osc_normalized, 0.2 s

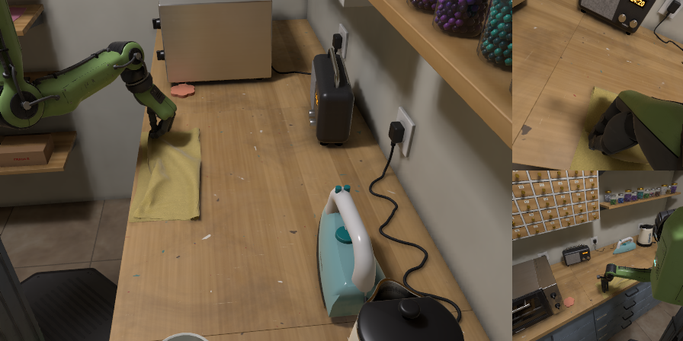R 357 -246 28, -6 35 -93, 46 -82 -34, 0, tips 16 42 125, 21 50 126, 4 49 127, -13 47 122. Camera -328 -1134 692, 63 51 -59, 63 -78 0

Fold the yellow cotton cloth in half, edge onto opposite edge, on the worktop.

[-0.013, 0.011, -0.001, 0.006, 0.005, -0.001, 1.00, 0.000, 0.000, 0.000, 0.000, 0.000, 0.000, 0.000, 0.000, 0.000, 0.000, 0.000, 0.000]
